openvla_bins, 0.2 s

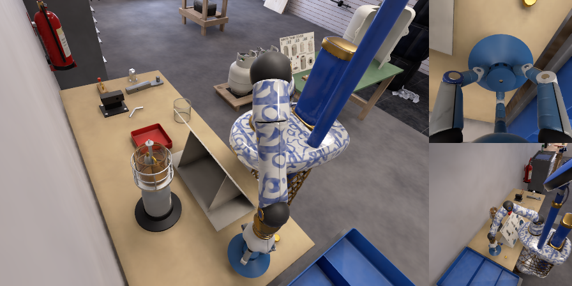R 117 338 738, -10 69 71, 40 69 -61, 49, tips 0 -31 146, 28 17 146, -29 16 146. Base. Camera 839, 10 -70 -71

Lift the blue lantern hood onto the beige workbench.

128 131 131 128 128 128 60 128 128 128 128 128 128 128 128 128 128 128 128
